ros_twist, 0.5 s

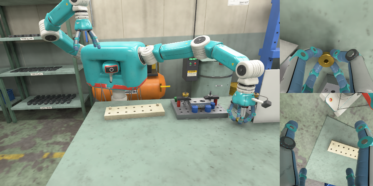R 353 41 320, 0 0 -100, 0 100 0, 126, tips 0 -73 123, 72 0 123, 0 72 123, -72 0 123. L 346 761 21, 0 0 -100, 100 -4 0, 24, tips 0 19 123, 19 0 123, 0 -19 123, -18 0 123. Base. Camera 1062 601 395, -87 -35 -36, -36 93 -4

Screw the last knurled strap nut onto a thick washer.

right_twist: {linear: {x: 0.000, y: 0.000, z: 0.000}, angular: {x: 0.00, y: 0.00, z: 0.00}}
right_gripper: {position: 0.126}
right_thumb: {thumb_x: 0.000, thumb_y: 0.000, thumb_z: 0.000}
right_index: {index_x: 0.000, index_y: 0.000, index_z: 0.000}
right_middle: {middle_x: 0.000, middle_y: 0.000, middle_z: 0.000}
right_ring: {ring_x: 0.000, ring_y: 0.000, ring_z: 0.000}
left_twist: {linear: {x: -0.034, y: -0.053, z: 0.104}, angular: {x: 0.00, y: 0.00, z: 0.01}}
left_gripper: {position: 0.009}
left_thumb: {thumb_x: 0.000, thumb_y: 0.000, thumb_z: 0.000}
left_index: {index_x: 0.000, index_y: 0.000, index_z: 0.000}
left_middle: {middle_x: 0.000, middle_y: 0.000, middle_z: 0.000}
left_ring: {ring_x: 0.002, ring_y: 0.000, ring_z: -0.002}
cmd_vel: {linear: {x: 0.000, y: 0.000}, angular: {z: 0.000}}
